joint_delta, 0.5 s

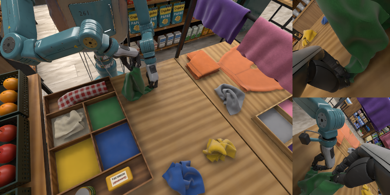R joints 72 15 -64 94 71 -65 -23, 488 68 944, 16 10 -98, 4 99 10, 0, tips 15 43 124, 23 50 125, 3 47 124. L joints 16 14 -22 111 1 -78 25, 485 175 765, 0 0 -100, -100 1 0, 0, tips 15 -39 125, 23 -50 126, 4 -50 125. Torso joints 275. Base. Camera 889 -71 1379, -47 26 -85, 42 91 4

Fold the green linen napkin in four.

R500500500500500500500501t504526487i495483492m502493496 L499503502509503491498500t504473488i496520491m501507496 B500500500
